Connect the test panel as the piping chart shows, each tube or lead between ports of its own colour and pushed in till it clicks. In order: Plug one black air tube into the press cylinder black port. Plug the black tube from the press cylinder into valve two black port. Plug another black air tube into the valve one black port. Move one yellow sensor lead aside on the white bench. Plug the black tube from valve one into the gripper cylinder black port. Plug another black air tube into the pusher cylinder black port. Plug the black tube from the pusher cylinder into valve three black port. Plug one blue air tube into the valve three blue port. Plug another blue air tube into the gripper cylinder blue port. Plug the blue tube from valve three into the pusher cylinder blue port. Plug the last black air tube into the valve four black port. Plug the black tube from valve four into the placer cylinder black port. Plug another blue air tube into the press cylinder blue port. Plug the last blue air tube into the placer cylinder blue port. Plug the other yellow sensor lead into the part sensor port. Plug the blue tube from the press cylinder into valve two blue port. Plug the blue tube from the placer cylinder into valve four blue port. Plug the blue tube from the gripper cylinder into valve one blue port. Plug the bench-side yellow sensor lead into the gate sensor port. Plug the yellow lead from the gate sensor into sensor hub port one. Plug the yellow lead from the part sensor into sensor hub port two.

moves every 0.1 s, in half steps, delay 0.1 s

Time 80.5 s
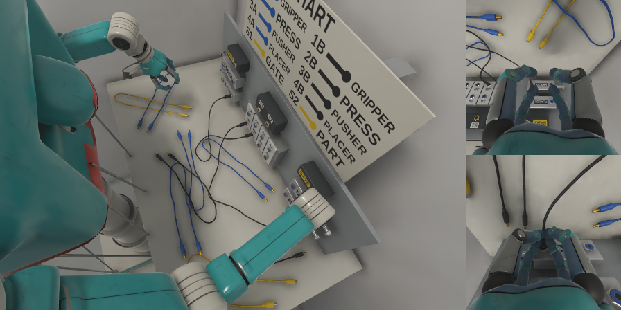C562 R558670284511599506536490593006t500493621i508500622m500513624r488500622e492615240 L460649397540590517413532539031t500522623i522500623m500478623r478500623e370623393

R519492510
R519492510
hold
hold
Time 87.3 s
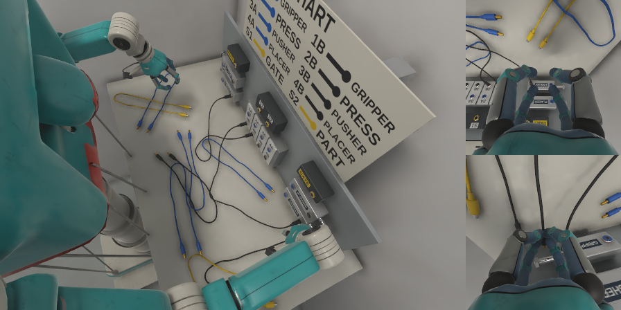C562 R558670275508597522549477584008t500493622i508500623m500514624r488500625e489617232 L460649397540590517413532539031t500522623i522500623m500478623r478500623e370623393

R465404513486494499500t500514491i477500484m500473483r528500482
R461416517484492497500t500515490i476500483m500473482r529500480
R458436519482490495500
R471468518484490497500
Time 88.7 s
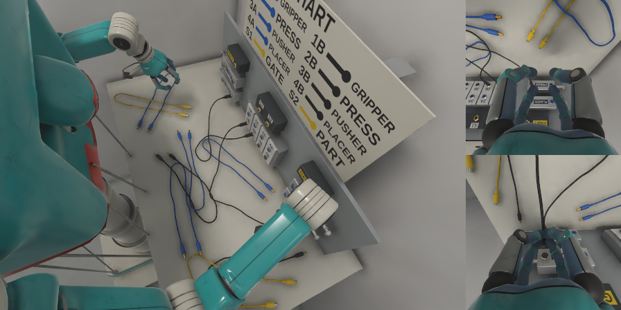C562 R549650280511599505541490591007t500493622i508500623m500514624r488500625e489617233 L460649397540590517413532539031t500522623i522500623m500478623r478500623e370623393

R523500510505500490500
R523500510503500492500
R521500510502500494500
R515504507
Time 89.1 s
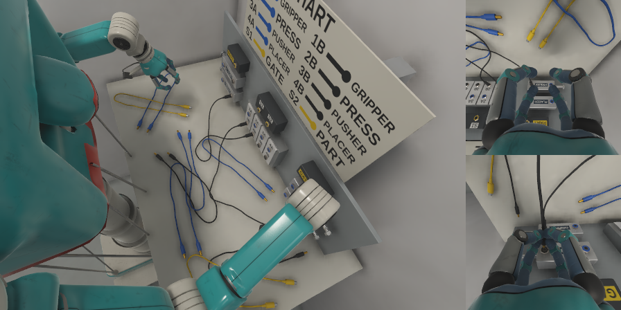C562 R553650282516598508540486590007t500493622i508500623m500514624r488500625e490617234 L460649397540590517413532539031t500522623i522500623m500478623r478500623e370623393

R512502505
R508498505
R504496502
hold
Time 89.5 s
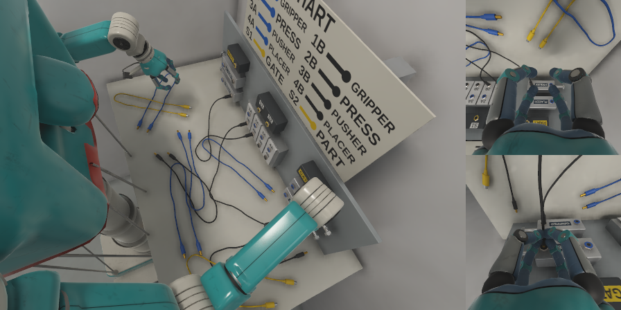C562 R556651284518598509540484590007t500493622i508500623m500514624r488500625e491616235 L460649397540590517413532539031t500522623i522500623m500478623r478500623e370623393

hold
R502496500500500498500
R504496500
R508496503
R512494505
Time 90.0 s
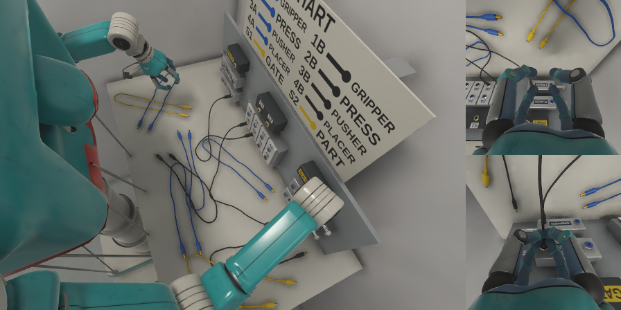C562 R556651284519598509540484590007t500493622i508500623m500514624r488500625e492616235 L460649397540590517413532539031t500522623i522500623m500478623r478500623e370623393

R515494507
R517494507
R519494508
R519494508
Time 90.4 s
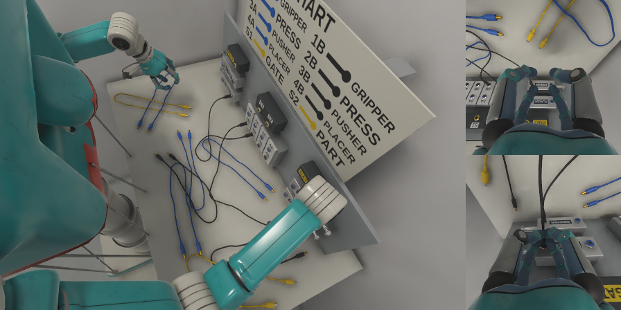C562 R558651284518598508540485590007t500493622i508500623m500514624r488500625e493615236 L460649397540590517413532539031t500522623i522500623m500478623r478500623e370623393

R519494508
hold
hold
hold
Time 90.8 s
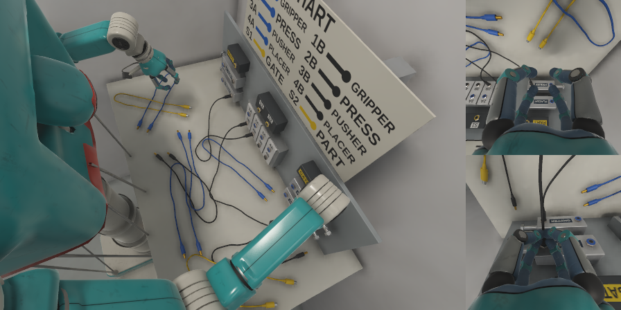C562 R559651285517598508540485590007t500493622i508500623m500514624r488500625e494614237 L460649397540590517413532539031t500522623i522500623m500478623r478500623e370623393

R502496500
R492496497
R490496497
R490496497
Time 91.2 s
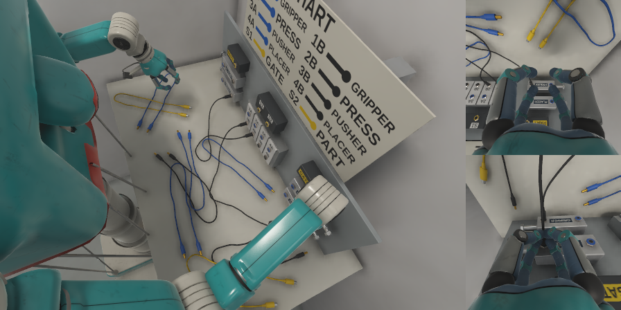C562 R559651285519598509540484590007t500493622i508500623m500514624r488500625e493615236 L460649397540590517413532539031t500522623i522500623m500478623r478500623e370623393

hold
hold
R494496498t500514491i477500484r528500481
R498496500t500507494i485500489m500480487r520500486
R496496498t500495499i501500497m500495495r504500495
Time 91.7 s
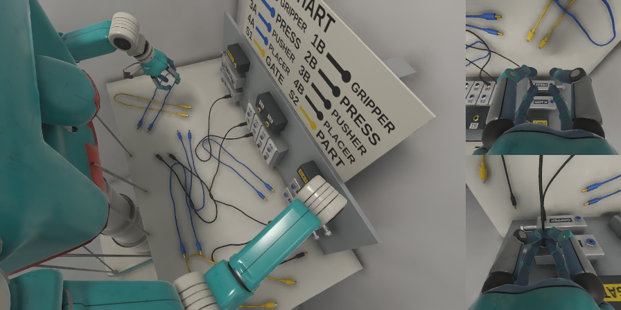C562 R559651285519598509540484590007t500494622i508500623m500514624r488500625e493615236 L460649397540590516413532539031t500522623i522500623m500478623r478500623e370623393

R494496498t500486501i513500500m500506499r492500498
R490494497t500484502i515500501m500508499r490500499
R488488495i514500502m500510501r489500500
R489474491t500496501i506500501m500505501r494500501
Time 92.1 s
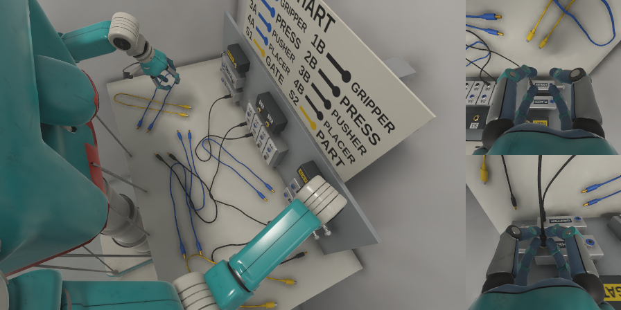C562 R558651285519598509540484590016t500485622i513500622m500515622r486500622e492615236 L460649397540590517413532539031t500522623i522500623m500478623r478500623e370623393

R489458485r498500500
R498452472500500502500
R509456459
R522484450498500504500
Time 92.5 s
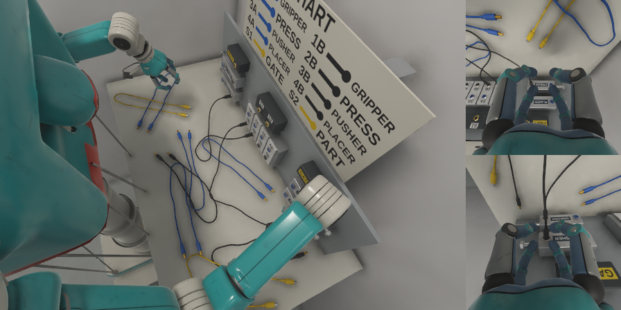C562 R556644281519598509540484590030t500478623i522500623m500522623r478500623e493615233 L460649397540590517413532539031t500522623i522500623m500478623r478500623e370623393

R528522446
R530558450
R523582458500498502500
R516592469
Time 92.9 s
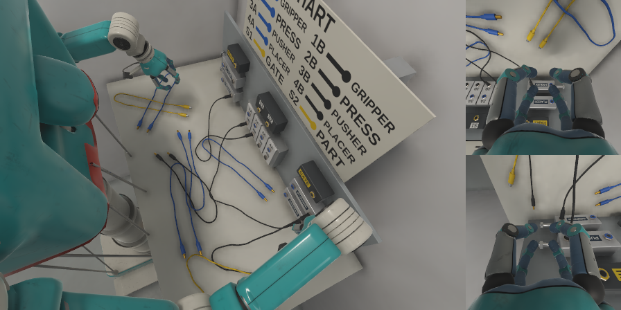C562 R562647270517598508540486590030t500478623i522500623m500522623r478500623e494613227 L460649397540590517413532539031t500522623i522500623m500478623r478500623e370623393

R512592479e487510509
R507578489
R503560492
R500536496
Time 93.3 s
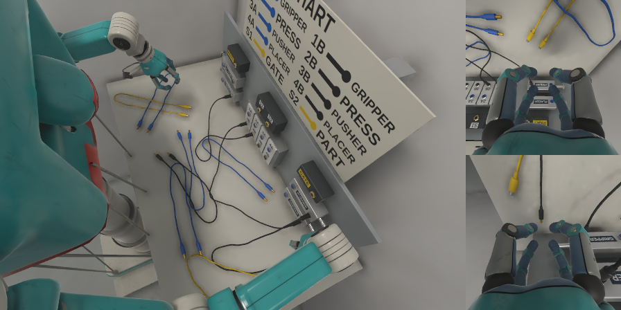C562 R565667265516598508540486591030t500478623i522500623m500522623r478500623e492615228 L460649397540590517413532539031t500522623i522500623m500478623r478500623e370623393

R498516498
hold
hold
hold
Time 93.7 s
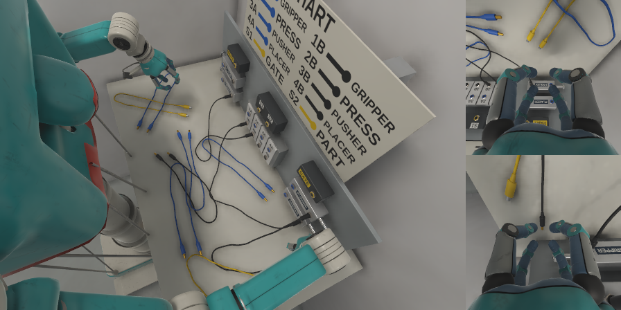C562 R565672265516598508540486591030t500478623i522500623m500522623r478500623e491615229 L460649397540590517413532539031t500522623i522500623m500478623r478500623e370623393

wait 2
R498510500500502502500
R498526498
R498538498498504500500
R498542498
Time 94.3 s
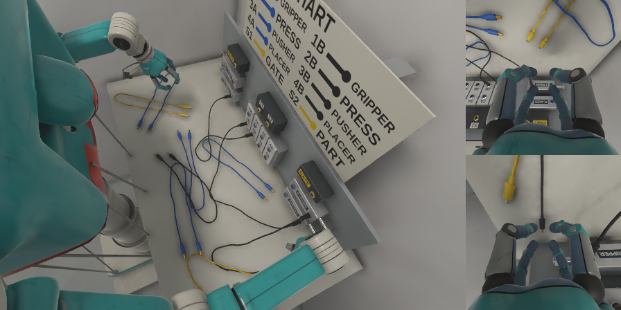C562 R565675265515599508541487590030t500478623i522500623m500522623r478500623e491615229 L460649397540590517413532539031t500522623i522500623m500478623r478500623e370623393

R498540498
R498534498
R498522498
R498510500
